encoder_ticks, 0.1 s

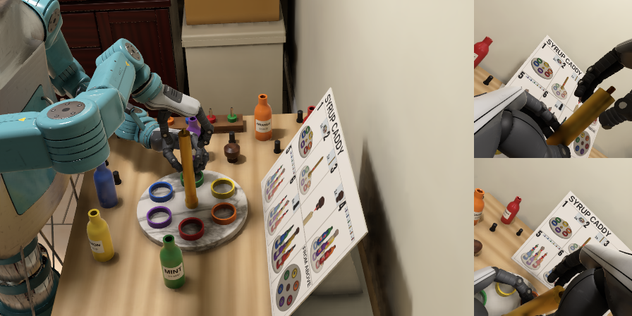R joints 104 -5 -97 100 59 -85 98, 418 120 206, 0 0 -100, 98 18 0, 50, tips 15 14 124, 21 80 125, 4 79 125. L joints -13 32 -21 123 -43 -6 152, 416 120 133, 43 -90 -5, -90 -43 0, 19, tips 15 -30 124, 21 -63 125, 4 -64 125. Torso joints 327. Base. Camera 789 -874 1026, -20 74 -64, 97 23 -4
3230,1996,942,3189,2719,1081,3166,50,15,14,124,21,80,125,4,79,125,1899,2418,1808,3442,1556,1975,3779,19,15,-30,124,21,-63,125,4,-64,125,327,0,0,2048

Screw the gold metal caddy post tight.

3230,1996,942,3189,2719,1082,3166,50,15,14,124,21,80,125,4,79,125,1912,2437,1802,3434,1569,1992,3785,4,18,-59,112,20,-44,118,4,-53,121,327,0,0,2048
